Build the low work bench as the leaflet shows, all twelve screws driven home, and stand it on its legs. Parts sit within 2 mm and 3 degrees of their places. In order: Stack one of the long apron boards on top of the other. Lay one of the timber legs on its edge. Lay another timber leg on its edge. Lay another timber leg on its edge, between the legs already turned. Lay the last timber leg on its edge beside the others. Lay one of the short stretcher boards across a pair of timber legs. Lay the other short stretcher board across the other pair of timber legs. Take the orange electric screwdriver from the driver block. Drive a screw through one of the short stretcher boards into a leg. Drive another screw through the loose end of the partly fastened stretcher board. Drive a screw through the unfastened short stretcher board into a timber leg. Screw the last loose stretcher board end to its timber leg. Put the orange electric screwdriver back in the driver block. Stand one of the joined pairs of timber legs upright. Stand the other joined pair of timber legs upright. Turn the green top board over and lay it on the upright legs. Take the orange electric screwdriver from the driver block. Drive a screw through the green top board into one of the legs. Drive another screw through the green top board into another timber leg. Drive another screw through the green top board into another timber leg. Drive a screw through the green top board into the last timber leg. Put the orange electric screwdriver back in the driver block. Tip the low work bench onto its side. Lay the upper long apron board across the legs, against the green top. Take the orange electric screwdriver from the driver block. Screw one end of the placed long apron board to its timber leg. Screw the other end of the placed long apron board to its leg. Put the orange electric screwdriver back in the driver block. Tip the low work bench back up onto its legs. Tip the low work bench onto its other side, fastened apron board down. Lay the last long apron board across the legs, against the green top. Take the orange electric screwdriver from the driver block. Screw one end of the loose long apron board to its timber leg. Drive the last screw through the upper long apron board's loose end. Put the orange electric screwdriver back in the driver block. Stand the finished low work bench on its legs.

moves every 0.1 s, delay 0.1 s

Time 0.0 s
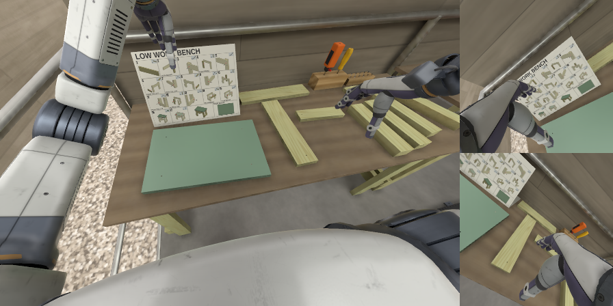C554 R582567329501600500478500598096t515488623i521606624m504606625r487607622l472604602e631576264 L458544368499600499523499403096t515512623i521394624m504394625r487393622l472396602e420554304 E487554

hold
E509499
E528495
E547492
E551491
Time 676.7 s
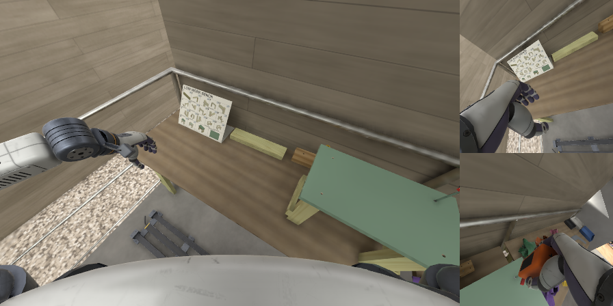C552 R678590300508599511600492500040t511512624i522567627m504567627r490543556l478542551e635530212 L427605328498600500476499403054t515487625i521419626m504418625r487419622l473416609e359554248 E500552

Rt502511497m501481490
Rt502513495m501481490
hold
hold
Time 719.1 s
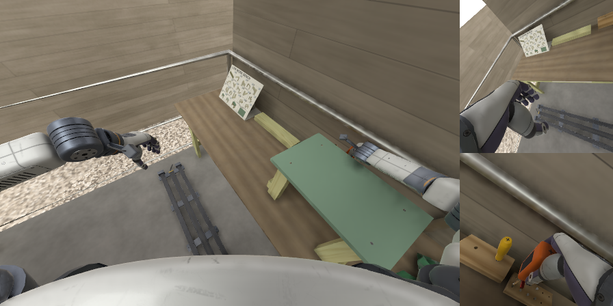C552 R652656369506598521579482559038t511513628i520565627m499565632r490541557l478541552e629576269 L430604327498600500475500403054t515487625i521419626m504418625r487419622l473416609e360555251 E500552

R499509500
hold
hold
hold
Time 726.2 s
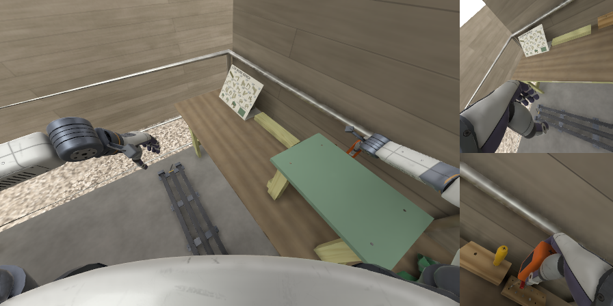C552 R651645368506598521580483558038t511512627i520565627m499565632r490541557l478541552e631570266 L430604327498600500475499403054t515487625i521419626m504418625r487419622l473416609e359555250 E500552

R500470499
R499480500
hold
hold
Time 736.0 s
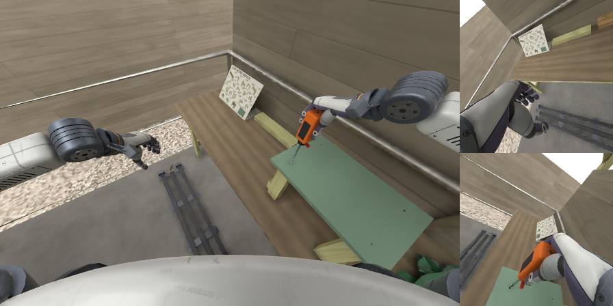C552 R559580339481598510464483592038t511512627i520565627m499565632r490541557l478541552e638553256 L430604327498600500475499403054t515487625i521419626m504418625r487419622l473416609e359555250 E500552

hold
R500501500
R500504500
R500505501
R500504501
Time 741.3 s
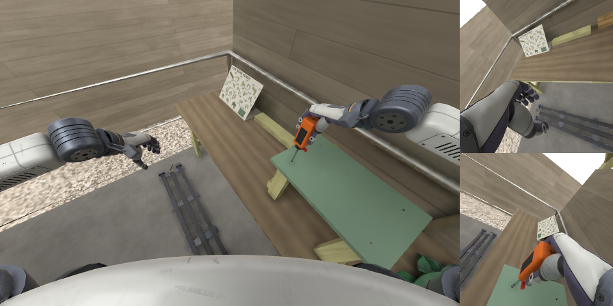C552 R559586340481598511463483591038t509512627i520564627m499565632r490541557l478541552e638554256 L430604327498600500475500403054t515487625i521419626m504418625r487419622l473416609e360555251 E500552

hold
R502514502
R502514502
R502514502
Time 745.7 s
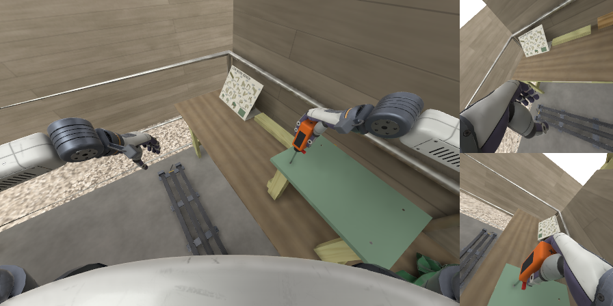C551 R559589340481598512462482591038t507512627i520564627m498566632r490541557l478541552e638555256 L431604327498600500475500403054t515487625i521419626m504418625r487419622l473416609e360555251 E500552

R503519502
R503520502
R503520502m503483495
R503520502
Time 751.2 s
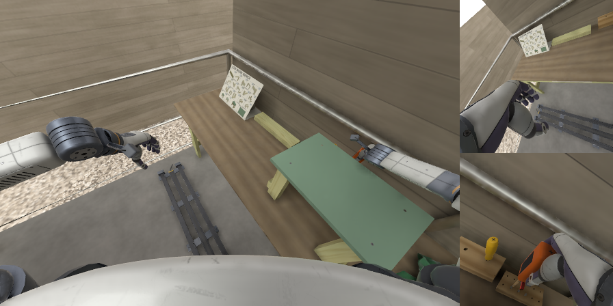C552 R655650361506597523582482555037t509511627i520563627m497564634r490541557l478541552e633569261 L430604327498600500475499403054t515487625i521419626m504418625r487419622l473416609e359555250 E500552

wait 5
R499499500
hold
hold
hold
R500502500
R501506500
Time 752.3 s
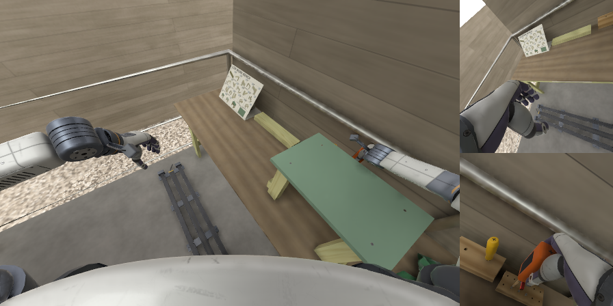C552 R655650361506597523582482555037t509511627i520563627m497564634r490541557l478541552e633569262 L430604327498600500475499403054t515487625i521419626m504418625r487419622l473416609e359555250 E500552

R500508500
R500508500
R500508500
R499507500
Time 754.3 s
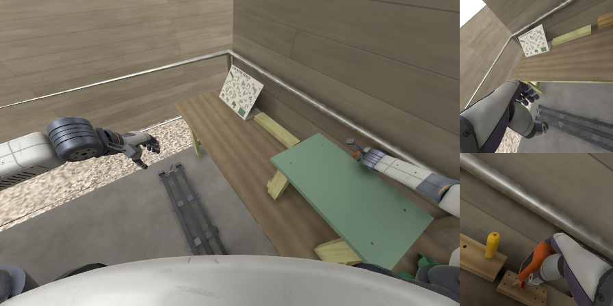C552 R656656362507597524582481554037t510511627i520564627m497564634r490541557l478541552e632573264 L430604327498600500475500403054t515487625i521419626m504418625r487419622l473416609e360555250 E500552

R498505499
R498502499
R498500500
R498498500
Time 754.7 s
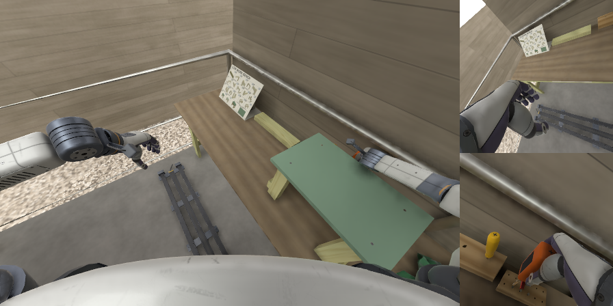C552 R656655362507597524582481554037t510512627i520564627m497564634r490541557l478541552e632573264 L430604327498600500475500403054t515487625i521419626m504418625r487419622l473416609e359555250 E500552

R499496500
R500493500
R500490500500500501500
R500489500
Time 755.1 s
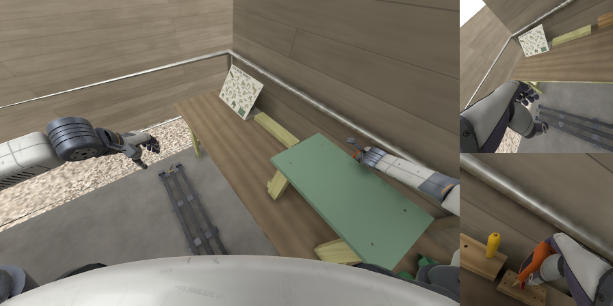C552 R655655362506597523582482555037t510511627i520563627m497564634r490541557l478541552e632572263 L430604327498600500475499403054t515487625i521419626m504418625r487419622l473416609e359555250 E500552

R500487500
R500486500
R501485500
R500483500
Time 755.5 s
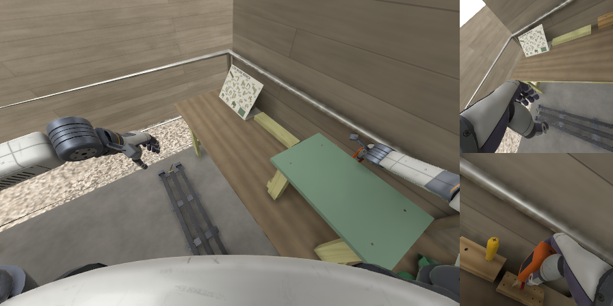C552 R655649362506597523582482555037t510511627i520563627m497564634r490541557l478541552e633570262 L430604327498600500475499403054t515487625i521419626m504418625r487419622l473416609e359555250 E500552

R500476500
R500470500
R501468500e505484494
R500471500
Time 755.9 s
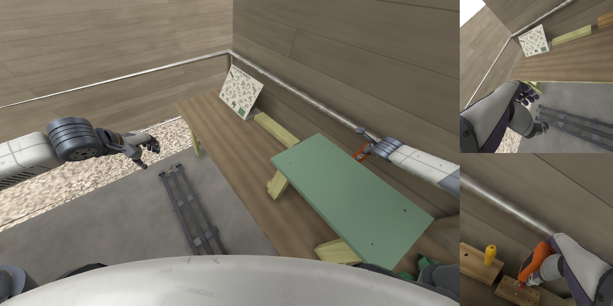C552 R656640362506597523582482555037t510511627i520563627m497564634r490541557l478541552e635566259 L430604327498600500475499403054t515487625i521419626m504418625r487419622l473416609e359555250 E500552

R500481499
hold
hold
hold
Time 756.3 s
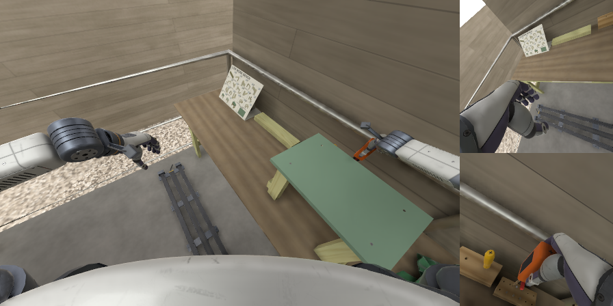C552 R656634362506597523582482555037t510511627i520563627m497564634r490541557l478541552e636563258 L430604327498600500475499403054t515487625i521419626m504418625r487419622l473416609e359555250 E500552

hold
hold
R498504499
R498510499
R499517500
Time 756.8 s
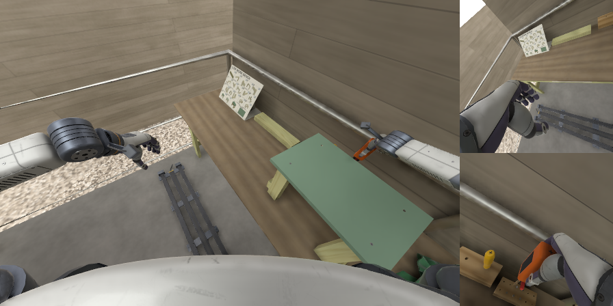C552 R656635362506597523582482555037t510511627i520563627m497564634r490541557l478541552e636563258 L430604327498600500475499403054t515487625i521419626m504418625r487419622l473416609e359555250 E500552

R500519500
R500517499
R499512498
R499507498
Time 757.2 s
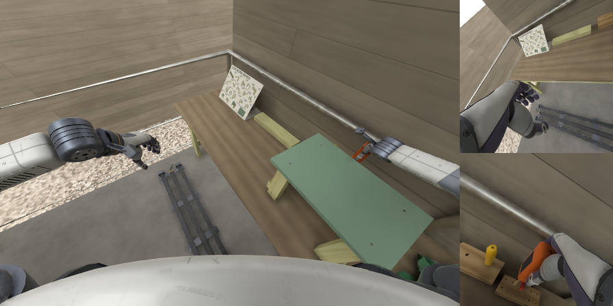C552 R655642362505597523582482555037t510511627i520563627m497564634r490541557l478541552e634566260 L430604327498600500475499403054t515487625i521419626m504418625r487419622l473416609e359555250 E500552

hold
hold
hold
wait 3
R500505499
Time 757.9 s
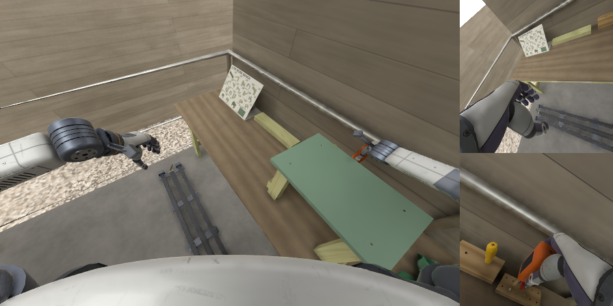C552 R655644361506597523582482555037t510511627i520563627m497564634r490541557l478541552e634567260 L430604327498600500475499403054t515487625i521419626m504418625r487419622l473416609e359555250 E500552

R499513498
R499518498
R500516499
R500509500
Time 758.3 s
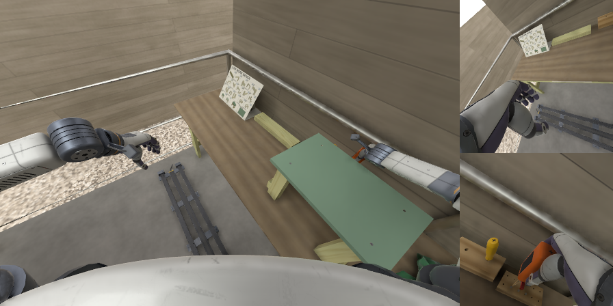C552 R655650361506597523582482555037t510511627i520563627m497564634r490541557l478541552e633569261 L430604327498600500475499403054t515487625i521419626m504418625r487419622l473416609e359555250 E500552

hold
R500499499
hold
hold
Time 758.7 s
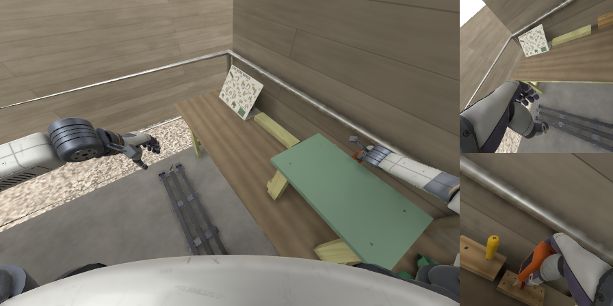C552 R655652361505597523582482555037t510511627i520563627m497564634r490541557l478541552e633571262 L430604327498600500475499403054t515487625i521419626m504418625r487419622l473416609e359555250 E500552

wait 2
R501501501
R502504501
R501507501
R500507500
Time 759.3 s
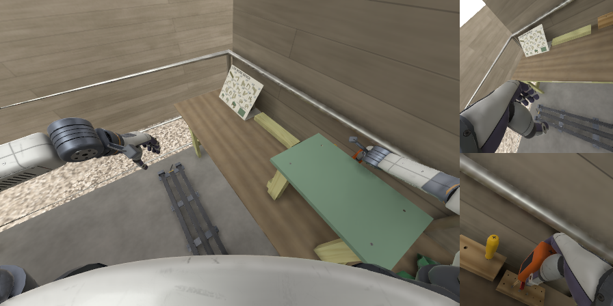C552 R656653361506597523582482555037t510511627i520563627m497564634r490541557l478541552e632571262 L430604327498600500475499403054t515487625i521419626m504418625r487419622l473416609e359555250 E500552

R499506500
R500506500
R500505500
R500505500
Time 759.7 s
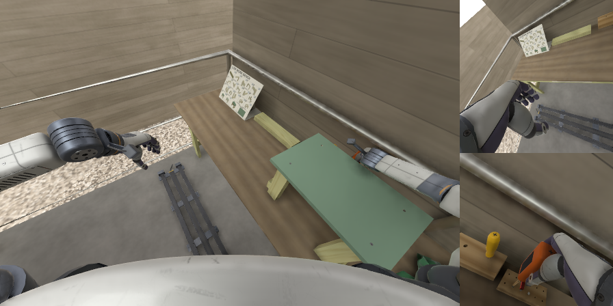C552 R656656362506597523582482555037t510511627i520563627m497564634r490541557l478541552e631573263 L430604327498600500475499403054t515487625i521419626m504418625r487419622l473416609e359555250 E500552

hold
R500503500
hold
hold
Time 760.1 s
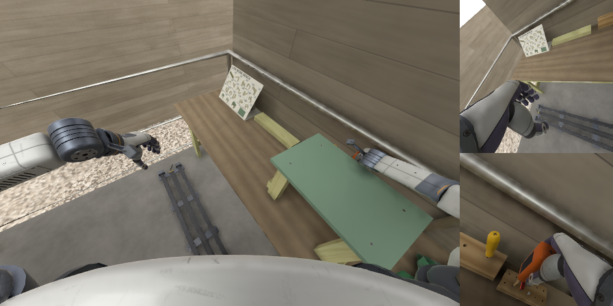C552 R656657362506597523582482555037t510511627i520563627m497564634r490541557l478541552e631574264 L430604327498600500475500403054t515487625i521419626m504418625r487419622l473416609e359555250 E500552

hold
R500500500
R501498500
R501496500
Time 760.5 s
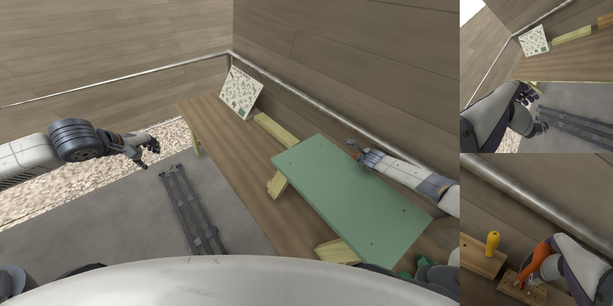C552 R656657362506597523582482555037t510511627i520563627m497564634r490541557l478541552e631574264 L430604327498600500475499403054t515487625i521419626m504418625r487419622l473416609e359555250 E500552

R501494500
R500492500
R500491499
R500490500
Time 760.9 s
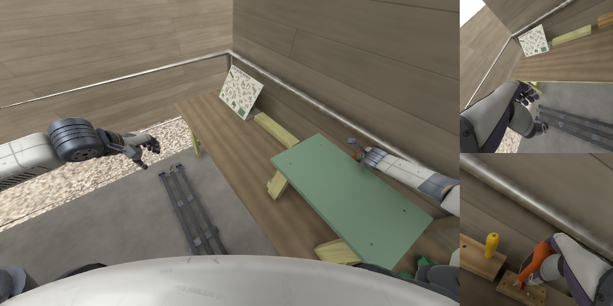C552 R656655362506597523582482555037t510511627i520563627m497564634r490541557l478541552e631573263 L430604327498600500475499403054t515487625i521419626m504418625r487419622l473416609e359555250 E500552

R500489500
R499487500e504491498
R499485499e504491497
R499484499e504491496
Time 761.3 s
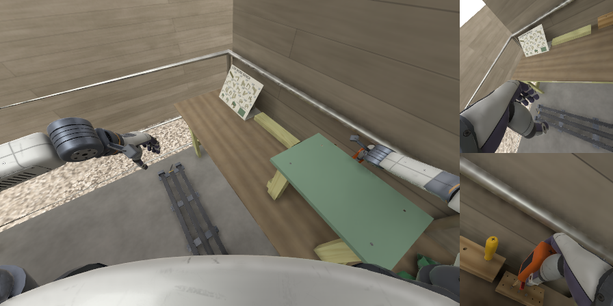C552 R656650362506597523582482555037t510511627i520563627m497564634r490541557l478541552e632570262 L430604327498600500475499403054t515487625i521419626m504418625r487419622l473416609e359554250 E500552

R500483499e504490496
R500478501
R500470502
R500468501
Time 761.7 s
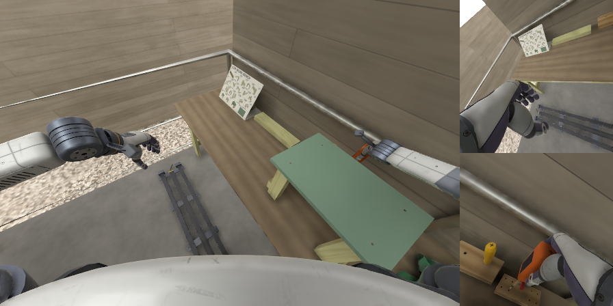C552 R656644362506597523582482555037t510511627i520563627m497564634r490541557l478541552e634566261 L430604327498600500475499403054t515487625i521419626m504418625r487419622l473416609e359555250 E500552

R499470500
R499480499
hold
hold
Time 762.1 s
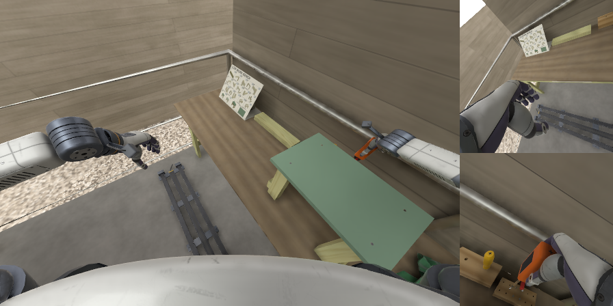C552 R656633362506597523582482555037t510511627i520563627m497564634r490541557l478541552e636562258 L430604327498600500475499403054t515487625i521419626m504418625r487419622l473416609e359555250 E500552

hold
hold
hold
hold
R497492500499499499500
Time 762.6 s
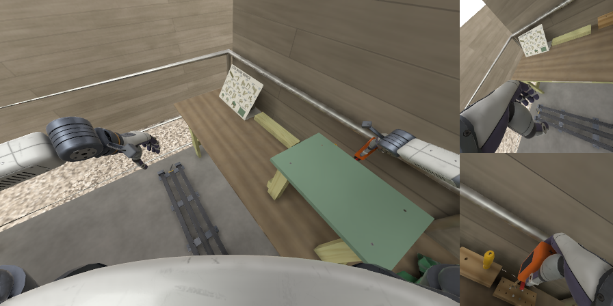C552 R656633362506597523582482555037t510511627i520563627m497564634r490541557l478541552e636562258 L430604327498600500475499403054t515487625i521419626m504418625r487419622l473416609e359555250 E500552

R493485500499497499500
R488472503499493499500
R484463504499490499500
R480453504500486499500
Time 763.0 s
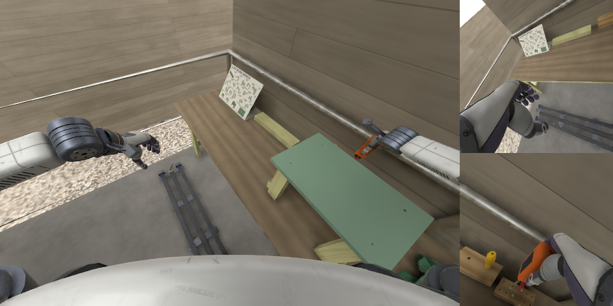C552 R654630362506597522580482557037t510511627i520563627m497564634r490541557l478541552e636560256 L430604327498600500475499403054t515487625i521419626m504418625r487419622l473416609e359555250 E500552

R476449501500483500500
R477445500500481500500
R479444499500481500500
R481442500500481500500
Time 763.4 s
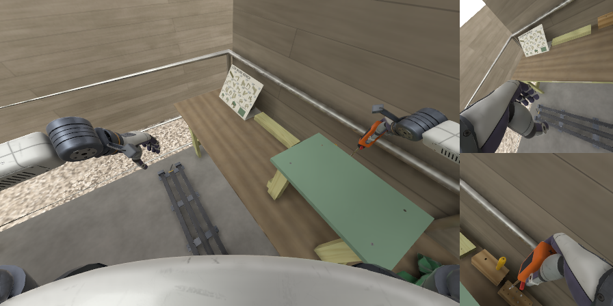C552 R645609363502597523564482574037t510511627i520563627m497564634r490541557l478541552e639555251 L430604327498600500475499403054t515487625i521419626m504418625r487419622l473416609e359555250 E500552

R482443501500481501500
R481446500500481501500
R478449500500481500500
R472456499500481500500
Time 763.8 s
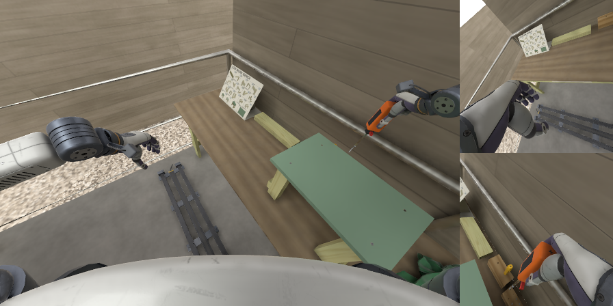C552 R638589363496597523545482587037t510511627i520563627m497564634r490541557l478541552e639551247 L430604327498600500475499403054t515487625i521419626m504418625r487419622l473416609e359555250 E500552

R465463499500481500500
R458472499500482501500e499497510
R452479500500482501500e499497512
R450486501500483500500e498498514
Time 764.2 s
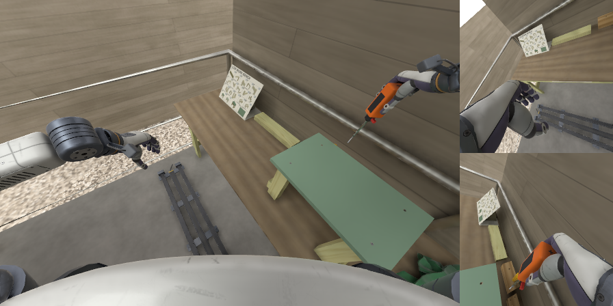C552 R623571363490597521518481597037t510511627i520563627m497564634r490541557l478541552e639550250 L430604327498600500475499403054t515487625i521419626m504418625r487419622l473416609e359555250 E500552

R451492501500484500500
R461498501500488500500
R473503502500491501500
R486506501
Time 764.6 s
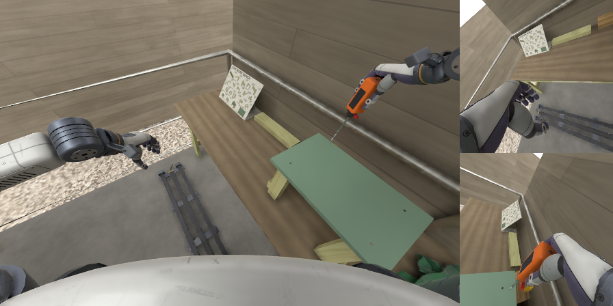C552 R606568363486597518498481598037t510511627i520563627m497564634r490541557l478541552e638550255 L430604327498600500475499403054t515487625i521419626m504418625r487419622l473416609e359555250 E500552

R495506501500498500500
R500504500
hold
hold
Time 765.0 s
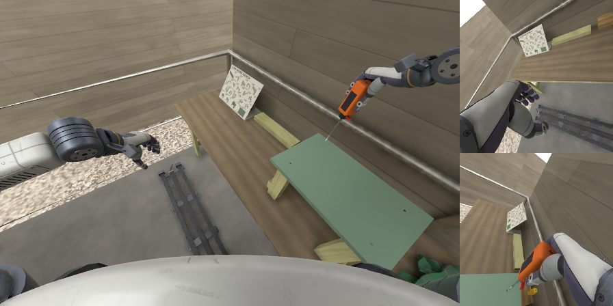C552 R600571363485597517492481598037t510511627i520563627m497564634r490541557l478541552e637551256 L430604327498600500475499403054t515487625i521419626m504418625r487419622l473416609e359555250 E500552

hold
hold
R501497501499500501500
R501496503
R501498502
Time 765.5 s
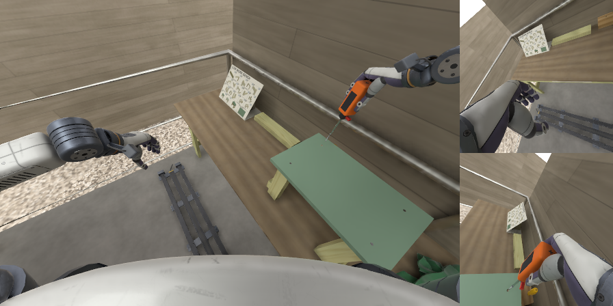C552 R601570364484597517493482598037t510511627i520563627m497564634r490541557l478541552e637551256 L430604327498600500475499403054t515487625i521419626m504418625r487419622l473416609e359555250 E500552

R500501500
R500502499
R500500499
hold
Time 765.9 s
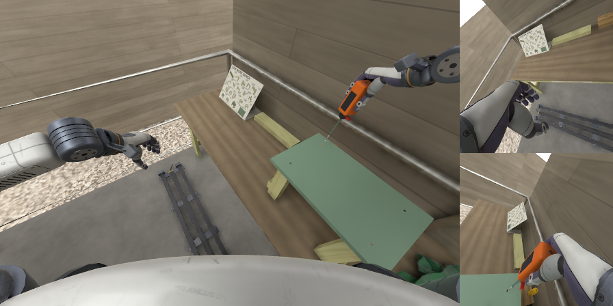C552 R601571364484597517492482598037t510511627i520563627m497564634r490541557l478541552e637551257 L430604327498600500475499403054t515487625i521419626m504418625r487419622l473416609e359555250 E500552

hold
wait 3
R500503500
R501507500
R501510500
